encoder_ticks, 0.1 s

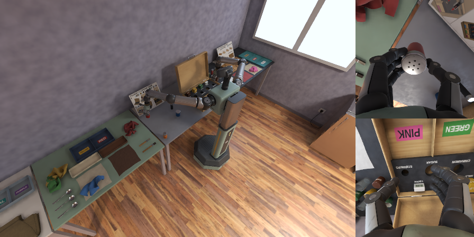R joints 122 62 -124 97 -83 14 28, 510 -431 203, 0 0 -100, -7 100 0, 68, tips 0 -44 145, 23 42 147, 0 42 147, -23 42 147. L joints 107 52 -131 42 -72 24 -152, 588 654 165, 10 8 -99, 59 -81 0, 47, tips 0 32 145, 23 -24 147, 0 -33 147, -23 -22 147. Torso joints 737. Base. Camera -698 1185 1618, 52 -40 -76, -62 -79 -1
3441,2750,634,3152,1105,2207,2365,68,0,-44,145,23,42,147,0,42,147,-23,42,147,3267,2640,555,2528,1233,2321,321,47,0,32,145,23,-24,147,0,-33,147,-23,-22,147,737,0,0,2048

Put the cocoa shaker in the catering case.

3441,2750,634,3153,1105,2207,2365,69,0,-44,145,23,42,147,0,42,147,-23,42,147,3326,2667,569,2611,1192,2276,341,32,0,19,142,23,-15,145,0,-24,146,-23,-16,145,737,0,0,2048
